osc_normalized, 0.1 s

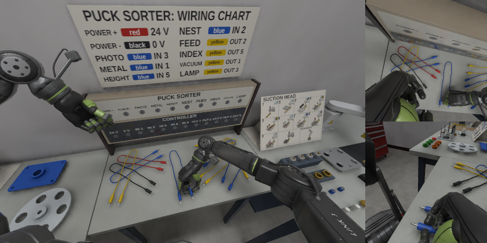R 329 39 12, -47 -25 -85, -46 89 0, 0, tips 18 34 107, 18 56 109, 6 44 69, -10 40 61, -21 40 55. L 351 300 331, -5 -87 -49, -37 -44 82, 13, tips 17 -27 107, 17 -67 108, 6 -43 74, -10 -40 66, -22 -39 60. Base. Head 13 40. Camera 106 22 598, 74 17 -64, 23 -97 0

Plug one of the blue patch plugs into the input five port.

[0.000, 0.000, 0.026, 0.000, 0.000, 0.000, 1.00, 0.000, 0.000, 0.000, 0.000, 0.000, 0.000, 0.000, 0.000, -0.006, 0.000, 0.000, 0.000, -0.004, -0.001, -0.010, 0.000, 0.000, 0.000, 0.000, 0.000, 0.000, 0.73, 0.000, 0.000, 0.000, 0.000, 0.000, 0.000, 0.000, 0.000, 0.000, 0.000, 0.000, 0.000, 0.000, 0.000, 0.000, 0.000, 0.000, 0.000, 0.000, 0.000]
